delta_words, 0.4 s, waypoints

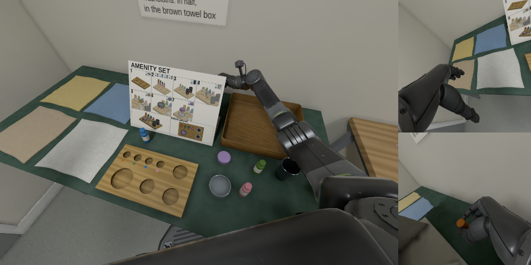R 58 471 635, -82 57 -9, -10 0 99, 7, tips 15 30 124, 18 61 126, 6 44 64, -10 41 57, -22 40 52. L -579 266 160, 0 100 0, 21 0 -98, 96, tips 15 12 123, 21 -106 124, 4 -106 125, -13 -107 122, -28 -104 102. Base. Head -12 52. Camera 593, 0 80 60, 100 -1 0

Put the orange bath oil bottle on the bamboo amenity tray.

R right 48 up 48 near 18 tipaway 0 close 7t504522493i502479492m500502498r500501499l500500500 L right 0 B500500500
